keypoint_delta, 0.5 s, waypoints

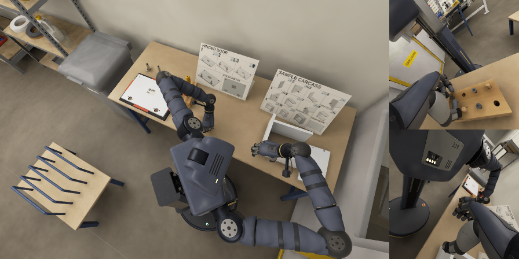R 225 976 264, 0 100 0, -91 0 42, 68, tips 15 5 124, 21 88 125, 4 88 125, -13 88 122, -28 90 109. L -61 1241 554, -1 100 -4, 20 4 98, 9, tips 18 -30 105, 18 -64 108, 6 -43 74, -10 -40 66, -21 -39 60. Base. Camera 1282, -10 91 40, 99 11 0

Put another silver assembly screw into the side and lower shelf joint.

R500500501504500497496500501t500500500i500501500m500500500r500500500l500500500 L501503500497500489500501506t500495501i501506500m500500500r500500500l500500500 B500500500
